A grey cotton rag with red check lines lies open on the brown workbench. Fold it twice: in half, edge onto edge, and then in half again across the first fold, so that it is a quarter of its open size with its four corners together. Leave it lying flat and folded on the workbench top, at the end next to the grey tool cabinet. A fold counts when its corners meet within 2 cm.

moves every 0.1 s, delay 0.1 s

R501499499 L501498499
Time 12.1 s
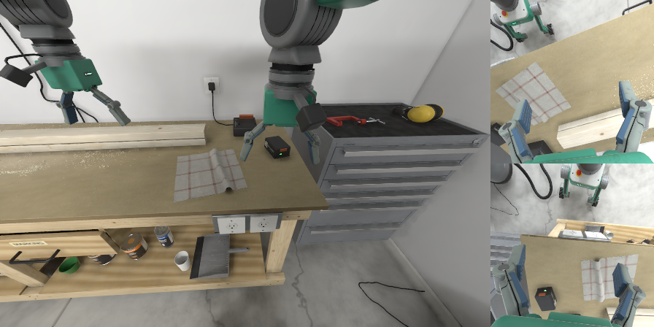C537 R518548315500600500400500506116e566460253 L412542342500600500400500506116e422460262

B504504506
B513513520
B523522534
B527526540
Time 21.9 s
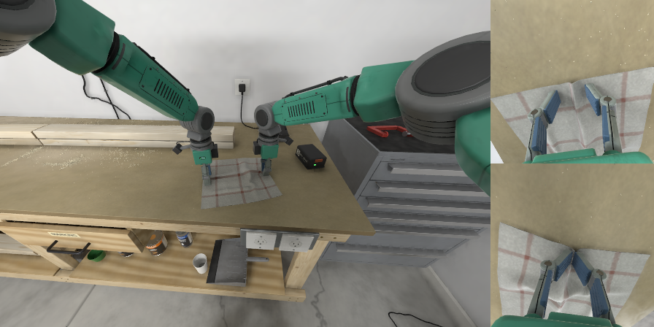C537 R519599367500600500516500401004e568515303 L467599358500600500483500599037e437490299

L500502499500500500504
hold
L500502499500500500504
hold
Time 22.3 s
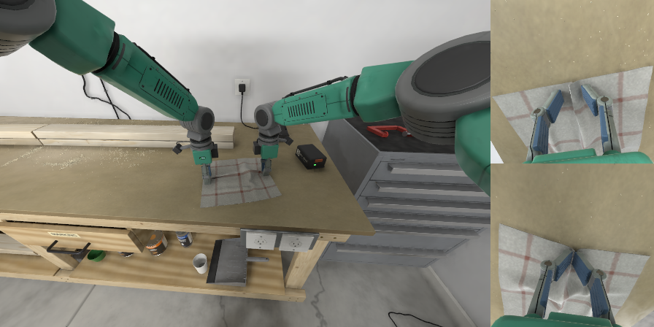C537 R519599367500600500516500401004e568515303 L467599358500600500483500599028e437490299

L501502499500500500490
hold
L500501499500500500492
hold
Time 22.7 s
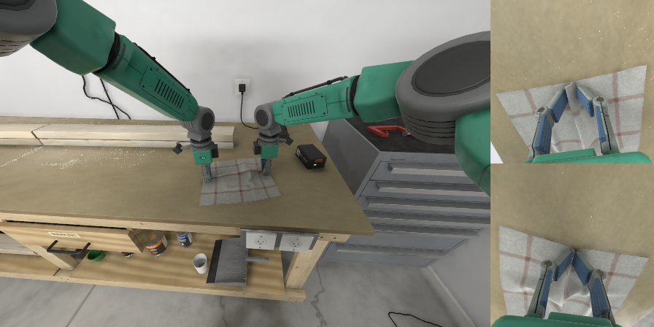C537 R519599367500600500516500401004e568515303 L468599358500600500483500599013e438490299

L500501499500500500495
hold
hold
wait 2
L500501499500500500490
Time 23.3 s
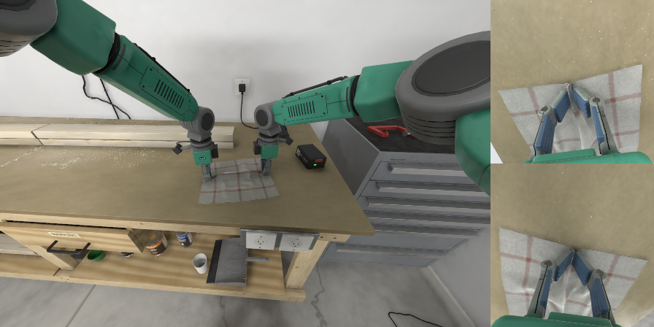C537 R519599367500600500516500401004e568515303 L467599358500600500483500599004e438490299

hold
hold
R501490497501501501500 L500490500501502501500
R502477495503503501500 L500477502504504501500
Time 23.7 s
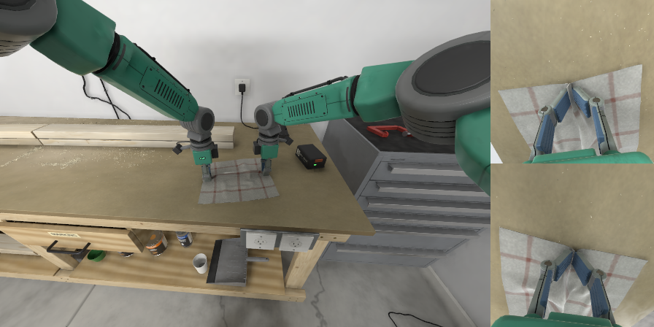C537 R519598366500600500516500401003e569513302 L467598358500600500484500599004e438489298

R504463492507507501500 L500463504508506501500
R505457489510509501500e513463484 L499457505510509501500
R505462490510509500500e510468484 L500462506509509500500
R504472492508508500500 L500472506508508500500
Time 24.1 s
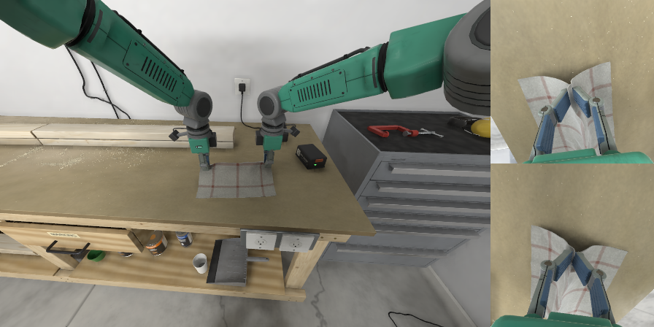C537 R521582363499599514504514401003e574497296 L467582361500599513496486599004e435480291

R503477493507507500500 L499477508508507500500
R503476493507507500500 L499477507508507500500
R502474491508508500500 L500475506508508500500
R502475490508509499500 L500474507509508500500
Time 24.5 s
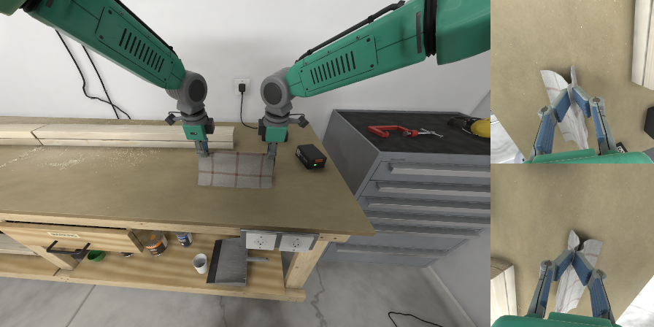C537 R522573360501597524494524403003e574486287 L467573364501597524506476597004e433475285

R502484493505506499500 L500483504506505499500
hold
hold
hold
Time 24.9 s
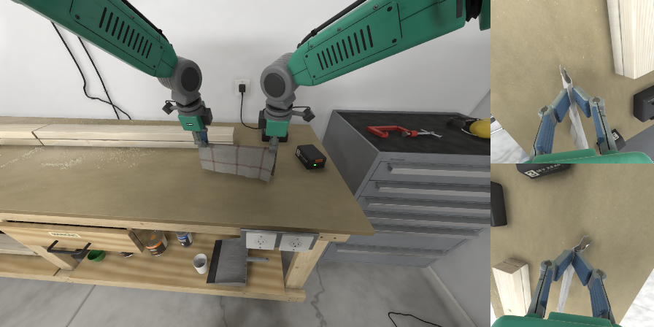C537 R522568359503595529488530405003e573482284 L467568366504595530511470595004e432473283

R501498499
R501498498501500500500
hold
hold
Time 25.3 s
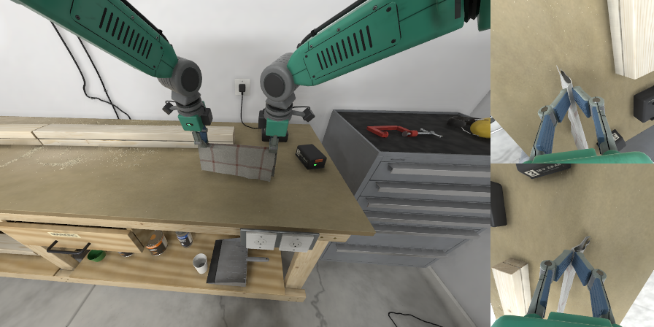C537 R522568358503595530488530405003e573482284 L467568366504595530511470595004e432473283

R501498499
hold
hold
hold
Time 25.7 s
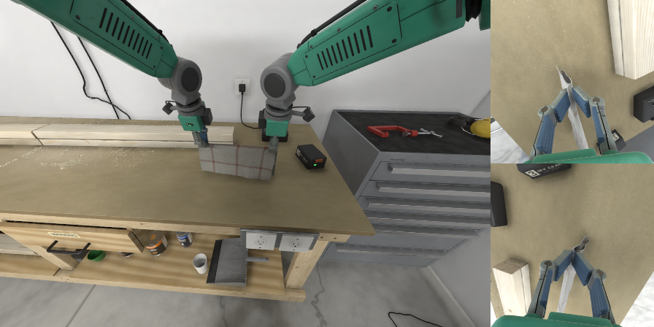C537 R522568359503595530488530405003e573482284 L467568366504595530511470595004e432473283

hold
hold
Le487508508
Le475512513
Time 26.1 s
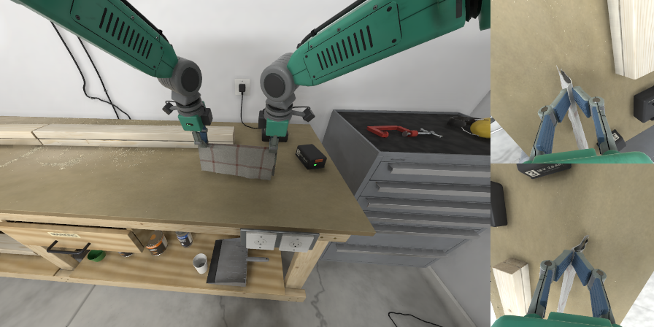C537 R522568359503595530488530405003e573482284 L467568366504595530512470595004e429474284

Le472515514
Le472516514
Le472519515
Le473521516
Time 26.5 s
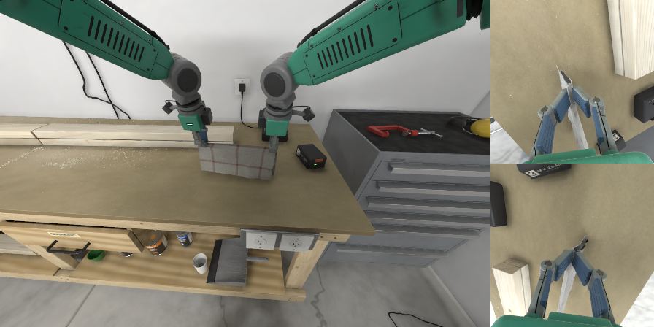C537 R522568359503595530488530405003e573482284 L467568366504595530511470595004e417479289

Le474524516
Re506507506 Le482520512
Re514513511
Re518517513
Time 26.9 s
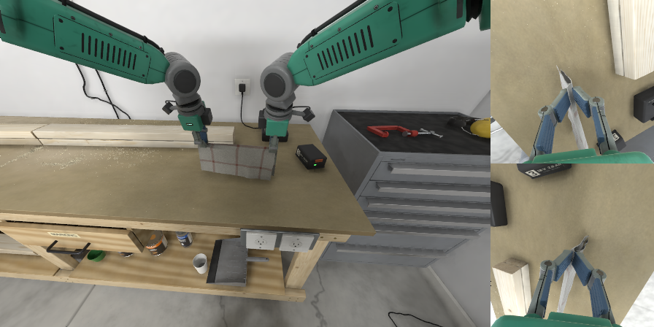C537 R522568358503595530488530405003e576484285 L467568366504595530511470595004e409486293

R503499499500500500500e518518514
R502501495501500500500e514513510 L501500494501500501500
R499504488502500500500e506503502 L499504488502500500500
R497511477504500499500e499494494 L497511478505501499500
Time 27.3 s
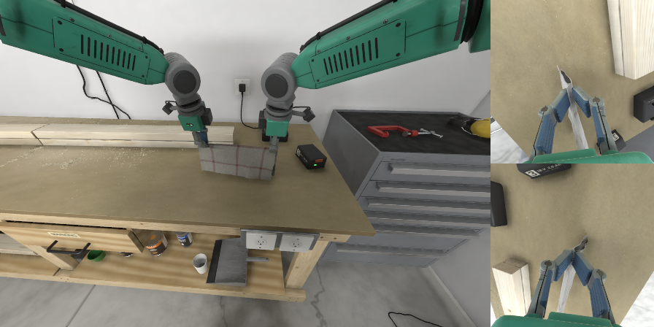C537 R522569357503595531488531406003e582487288 L467569364503595531512469594004e408485291

R496518468507500499500e493487490 L495519468507500499500
R495526461508500499500e485484488 L495526462508500499500
R495531459508500499500e474485488 L495530459508500500500e515484488
R496533460508500499500e467488488 L495533459508500500500e520487492
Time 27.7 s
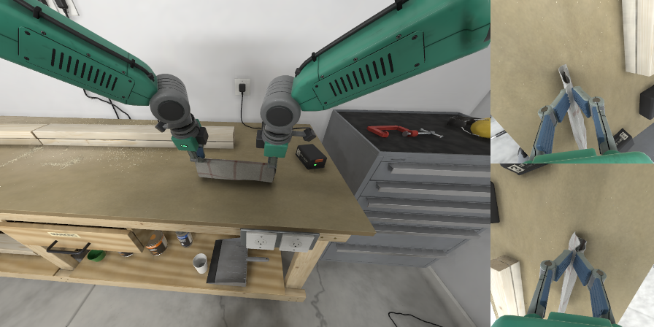C537 R520579343505591540489541409003e575480282 L465579351505591541511459590004e410477285

R496532462508500499500e466494492 L495532462507500499500e515497501
R497528466507501499500e472501498 L496528466506500499500e500509510
R497521472505501499500e477504500 L496522472506500499500e490517515
R498514480504500500534e484503501 L498514480504500499534
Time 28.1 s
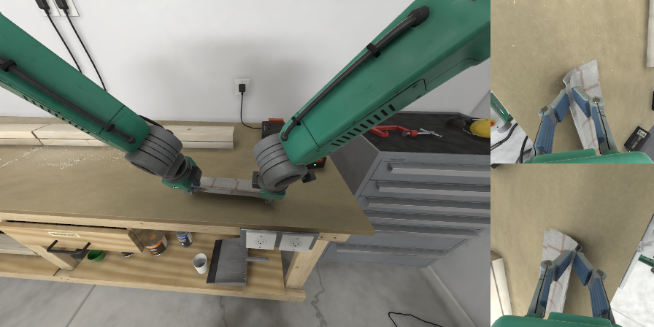C537 R519592328506586551489551415003e562478280 L463592335506586550511450586004e412479287

R500505490
L501499498
R502499499
hold
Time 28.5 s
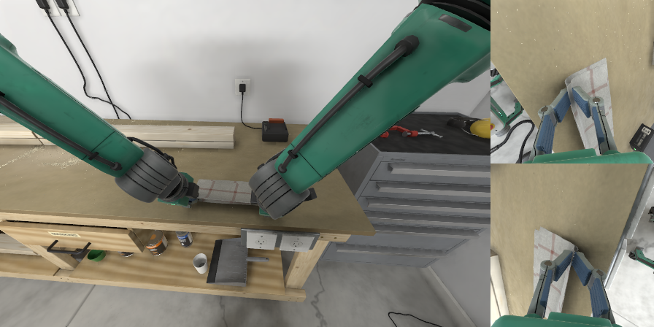C537 R518595324506585553490553416003e560479280 L463595332507585552511447584010e411481289

hold
hold
hold
hold
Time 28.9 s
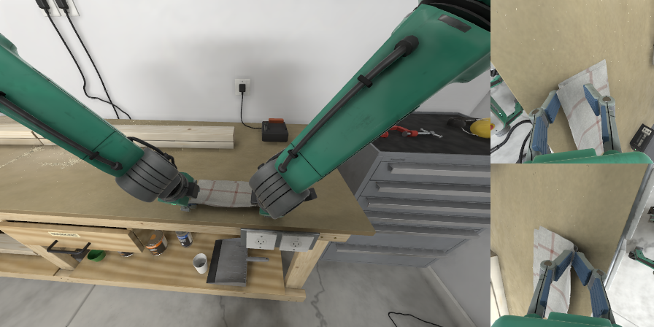C537 R518595324506585553489553416017e560479280 L463595332506585552511447584038e411481289

hold
hold
hold
R501498496496500500500 L500499495496500501500
R500498490488500501500 L499499489489500502500
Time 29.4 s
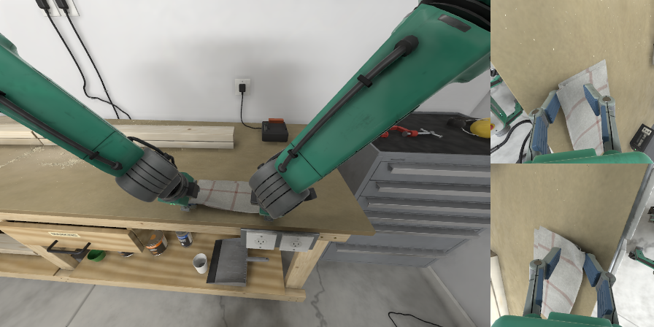C537 R518595324506585552489552415038e561479279 L462595331506586551511448585038e412480288

R499499487483500502500 L499498487484500503500
R499501488482500503500 L500499489482499503500e518489492
R500503492482500503500 L502501493483499502500e498505505
R500505495482500503500 L501505496482500502500e480520517
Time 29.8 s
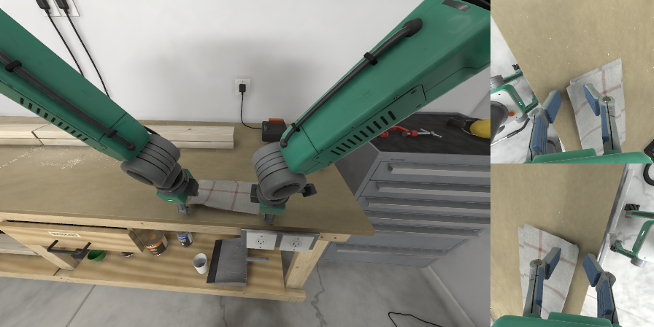C537 R518595320504595530488530405038e572483285 L462595327503595530512470595038e417476285

R500506498482500503500 L500506497481500502500
R500506500482500503500 L500506498481500502500
R501504500486500502500 L500504499485500502500
R501501499493500501500
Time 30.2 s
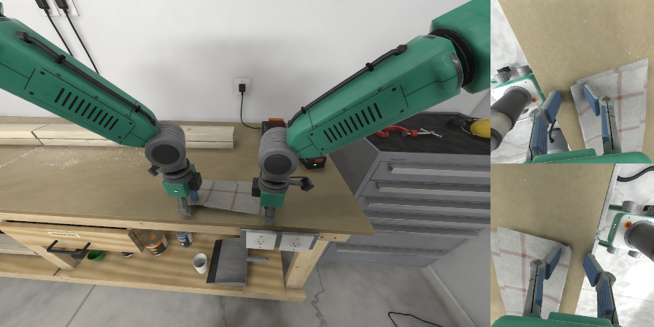C537 R517598319500600503487503401038e582494293 L462598326500600503512497599038e408487293

hold
hold
hold
hold
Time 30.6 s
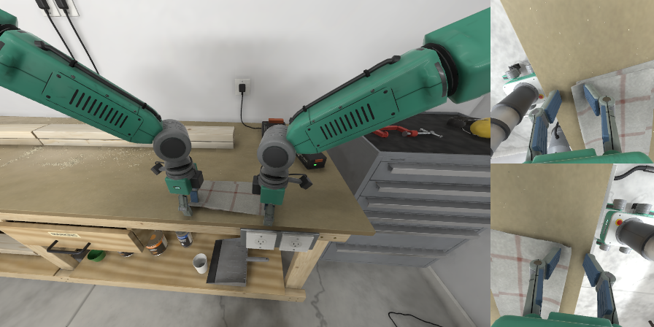C537 R517598319500600500487500401038e582495294 L462598326500600500512500599038e408487293

R501490499 L501490499
R501481501500498500500 L501481498500499500500
R499480511500491501500 L504480493500492499500
R496485523500482502500e508516509 L508484488500482498500
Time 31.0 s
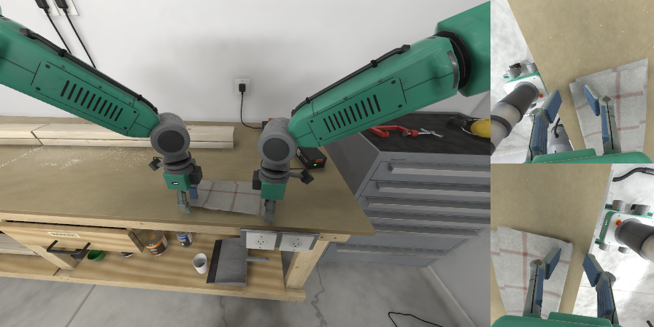C537 R517592322499600500493500400038e584494293 L462593325500600500507500600038e407484291

R491490534500473503500e505527515 L514489487500473497500
R487493540500466504500e497533518 L520493487500466496500
R481495541499460505500e487537520 L526495489501460496500
R475497539498456505500e477540520 L530496493502456496500
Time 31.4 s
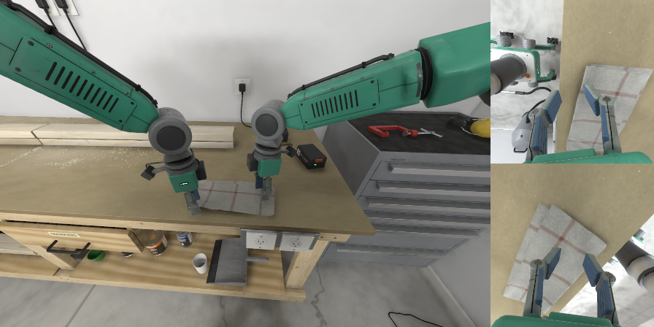C537 R511589338494600497542499409038e583507300 L470590320505600503458500591038e417476285

R473499533498455504500e468539517 L533498500503456496500
R472500526498456504500e462536512 L533499507504456496500
R474500518498459503500e459532508 L531500513504458497500
R478501511498462502500 L526500515504463498500
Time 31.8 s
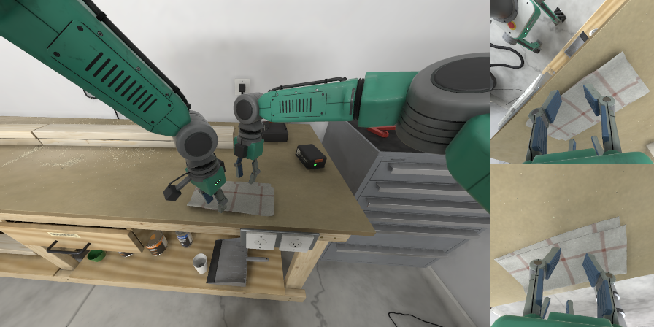C537 R499589351494599487589499454038e568522305 L484590323505599512411499545038e440471280

R483502506498469502500 L520501515504470498500
R489502502498478501500 L514502512503478499500
R494501500499488500500 L507501507502488499500
R498499499501496500500
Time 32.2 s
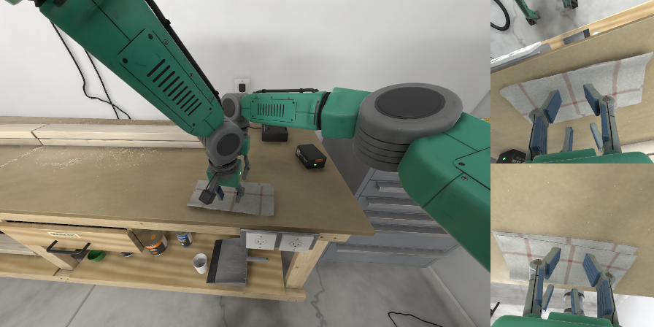C537 R493591353498598482599500487038e556528304 L490591329502598517401500512038e454472278

L500498499
hold
R501499499500500500500
hold
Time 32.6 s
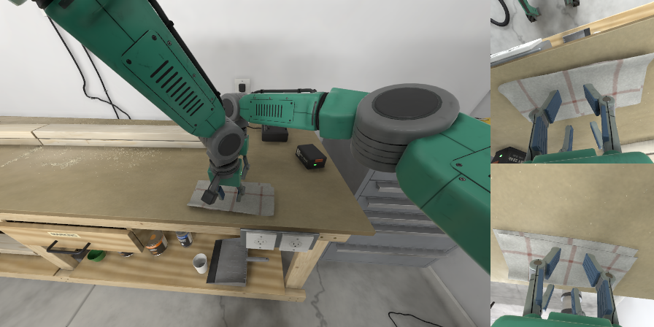C537 R493591353498598483599500488038e557527305 L490591329502598518401500512038e454472277

R505499497501500500500
R515498495502499499500
R526498493503499499500
R535499491504499498500
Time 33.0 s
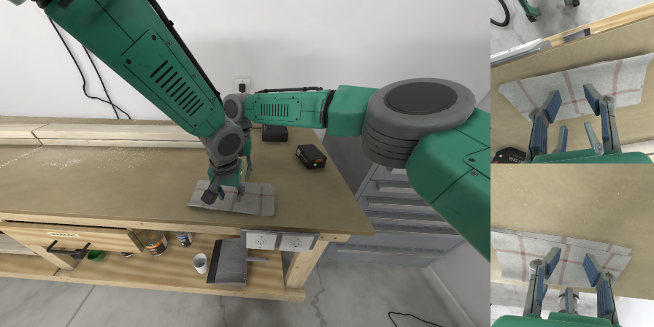C537 R501591351499599486599499489038e565524305 L490591329502598518401500513038e454472277

R541500490505498497500e541488499
R544501489505497497500e543490497
R544502488505498497500e542490494
R542504489505498497500e538490492
